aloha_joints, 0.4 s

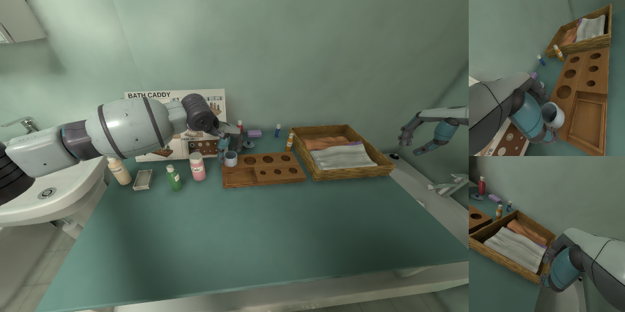R joints -19 80 60 107 81 -61 9, 616 -638 188, 5 0 -100, 100 0 5, 26, tips 22 35 153, 30 81 154, 6 82 155. L joints 111 34 -85 101 66 -57 27, 766 -42 78, 0 0 -100, -70 71 0, 73, tips 22 -11 153, 30 -104 155, 6 -104 155. Torso joints 370. Base. Head -6 41. Camera 239 -8 528, 75 -7 -66, -10 -100 0
[1.940, 0.590, -1.482, 1.769, 1.145, -0.993, 0.463, 0.61, 0.022, -0.011, 0.153, 0.030, -0.104, 0.155, 0.006, -0.104, 0.155, -0.323, 1.397, 1.047, 1.865, 1.409, -1.072, 0.161, 0.22, 0.022, 0.035, 0.153, 0.030, 0.081, 0.154, 0.006, 0.082, 0.155, 0.370, 0.000, 0.000, 0.000, -0.099, 0.722]

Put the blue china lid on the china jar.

[1.975, 0.590, -1.472, 1.774, 1.182, -1.018, 0.459, 0.61, 0.021, -0.011, 0.153, 0.030, -0.104, 0.155, 0.006, -0.105, 0.155, -0.323, 1.397, 1.047, 1.866, 1.409, -1.072, 0.161, 0.23, 0.021, 0.034, 0.153, 0.030, 0.081, 0.154, 0.006, 0.082, 0.155, 0.370, 0.000, 0.000, 0.000, -0.100, 0.722]
